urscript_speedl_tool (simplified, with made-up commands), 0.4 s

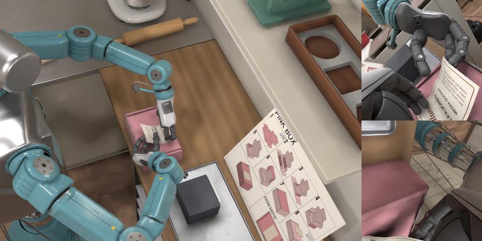R -43 1332 807, 1 24 97, -85 52 -12, 22, tips 13 10 125, 22 44 123, 5 49 125. L 22 1353 859, 1 100 0, -36 0 93, 38, tips 15 -20 124, 21 -73 126, 4 -73 125. Base. Camera 2353, 5 83 56, 100 -6 0

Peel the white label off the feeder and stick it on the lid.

right: speedl(in_tool([-0.005, 0.009, -0.004, 0.00, 0.00, 0.00]), a=5)
right: rq_move(197)
right: set_thumb([0.000, 0.000, 0.000])
right: set_index([0.000, 0.000, 0.000])
right: set_middle([0.000, 0.000, 0.000])
left: speedl(in_tool([0.000, 0.000, 0.000, 0.00, 0.00, 0.00]), a=5)
left: rq_move(152)
left: set_thumb([0.000, 0.000, 0.000])
left: set_index([0.003, 0.001, -0.003])
left: set_middle([0.000, -0.003, 0.001])
set_base([0.000, 0.000, 0.000])
